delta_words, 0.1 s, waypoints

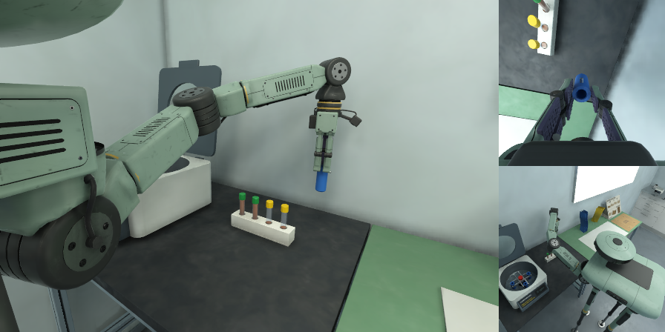R 215 183 682, 0 100 0, 35 0 94, 30. Base. Camera 385, 1 27 96, 100 -2 0

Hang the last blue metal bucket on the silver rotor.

R left 68 up 27 near 5 cw 2 close 30 B500500500
